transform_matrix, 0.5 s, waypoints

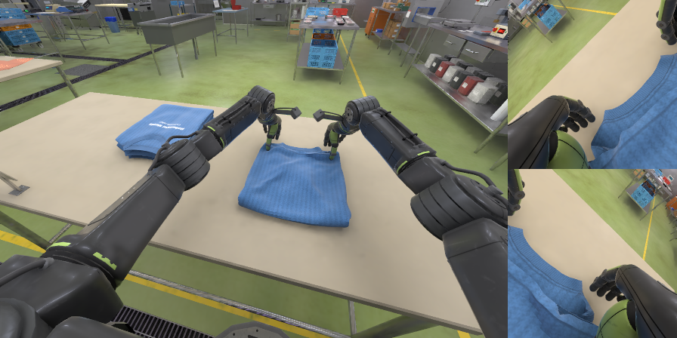R 721 -107 836, -5 -1 -100, 99 14 -5, 70, tips 15 4 124, 21 89 125, 4 89 125, -12 90 121, -27 91 109. L 719 106 835, -5 1 -100, -99 15 5, 71, tips 15 -4 124, 21 -90 125, 4 -90 125, -13 -90 122, -28 -91 109. Base. Head 14 43. Camera 105 21 1268, 71 18 -68, 25 -97 0
right matrix: -0.137 0.990 -0.045 0.721 0.991 0.137 -0.013 -0.107 -0.006 -0.047 -0.999 0.836; gripper: 0.070; thumb: 0.015 0.004 0.124; index: 0.021 0.089 0.125; middle: 0.004 0.089 0.125; ring: -0.012 0.090 0.121; little: -0.027 0.091 0.109
left matrix: -0.152 -0.987 -0.051 0.719 -0.988 0.151 0.012 0.106 -0.004 0.052 -0.999 0.835; gripper: 0.071; thumb: 0.015 -0.004 0.124; index: 0.021 -0.090 0.125; middle: 0.004 -0.090 0.125; ring: -0.013 -0.090 0.122; little: -0.028 -0.091 0.109
base: 0.000 0.000 0.000
head: 0.252 0.750

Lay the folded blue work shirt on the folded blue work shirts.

right matrix: -0.137 0.990 -0.045 0.721 0.991 0.137 -0.013 -0.108 -0.007 -0.046 -0.999 0.818; thumb: 0.014 0.004 0.124; index: 0.021 0.090 0.125; middle: 0.004 0.090 0.125; little: -0.027 0.091 0.108
left matrix: -0.146 -0.988 -0.046 0.719 -0.989 0.146 0.013 0.106 -0.006 0.047 -0.999 0.818; little: -0.028 -0.092 0.108
